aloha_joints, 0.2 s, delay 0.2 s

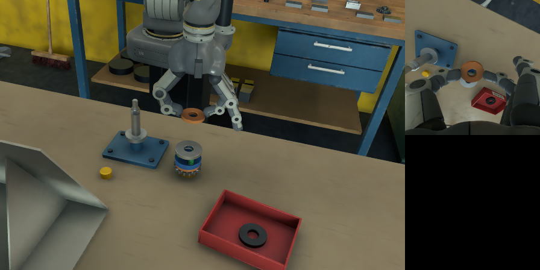R joints -13 18 21 106 -25 68 -94, 489 261 116, 0 1 -100, -39 92 1, 44, tips 0 -35 158, 30 96 176, 0 31 161, -30 95 176. Torso joints 705. Camera 1144 482 565, -77 -23 -59, -34 94 8
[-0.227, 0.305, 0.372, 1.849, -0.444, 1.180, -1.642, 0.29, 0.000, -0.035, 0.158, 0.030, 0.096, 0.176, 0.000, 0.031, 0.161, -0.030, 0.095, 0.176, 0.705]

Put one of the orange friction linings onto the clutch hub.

[-0.037, 0.237, 0.364, 1.816, -0.459, 1.306, -2.188, 0.19, 0.000, -0.029, 0.155, 0.030, 0.094, 0.177, 0.000, 0.020, 0.156, -0.030, 0.095, 0.176, 0.705]
